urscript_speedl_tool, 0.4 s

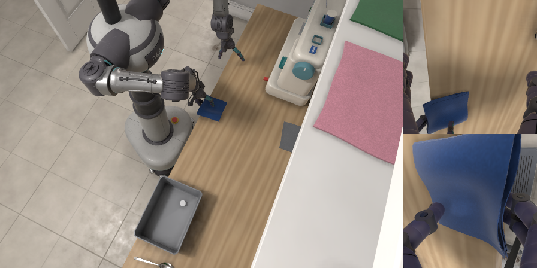R 30 1042 550, 48 85 -22, -77 53 35, 38, tips 0 -25 96, 8 24 97, -8 24 97. L 124 942 711, 28 95 -13, 86 -31 -39, 83, tips 0 50 96, 8 -50 97, -8 -49 97. Camera 1845, 0 93 37, 100 0 0

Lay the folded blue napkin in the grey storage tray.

speedl(in_tool([0.000, 0.000, 0.000, 0.00, 0.00, 0.00]), a=5) # right
rq_move(183) # right
set_thumb([0.000, 0.025, -0.003]) # right
set_index([0.000, -0.024, -0.003]) # right
set_middle([0.000, -0.023, -0.003]) # right
speedl(in_tool([0.000, 0.000, 0.000, 0.00, 0.00, 0.00]), a=5) # left
rq_move(0) # left
set_thumb([0.000, 0.000, 0.000]) # left
set_index([0.000, 0.000, 0.000]) # left
set_middle([0.000, 0.000, 0.000]) # left
